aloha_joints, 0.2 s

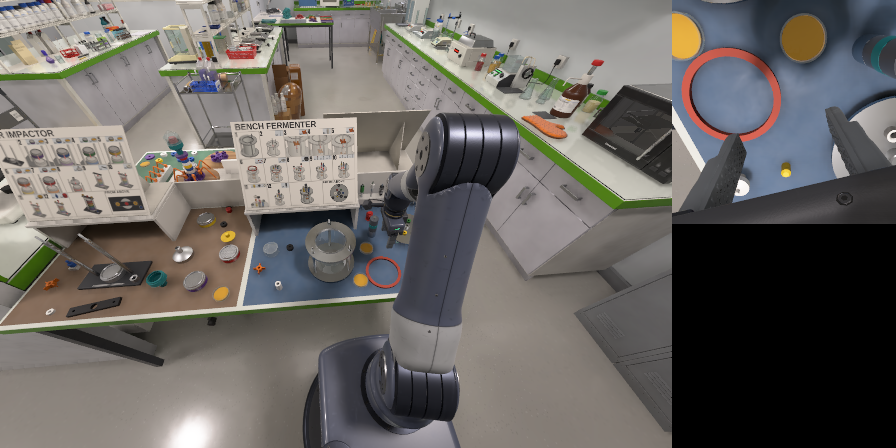R joints 11 37 94 0 50 -100, 480 -85 129, -1 0 -100, 100 -3 -1, 68. Torso joints 528. Base. Head -6 49. Camera 19 145 751, 65 -7 -75, -11 -99 0
[0.198, 0.639, 1.637, -0.005, 0.870, -1.737, 0.62, 0.528, 0.000, 0.000, 0.000, -0.106, 0.855]

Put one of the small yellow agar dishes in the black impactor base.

[0.136, 0.694, 1.584, 0.006, 0.861, -1.839, 0.62, 0.528, 0.000, 0.000, -0.001, -0.106, 0.855]
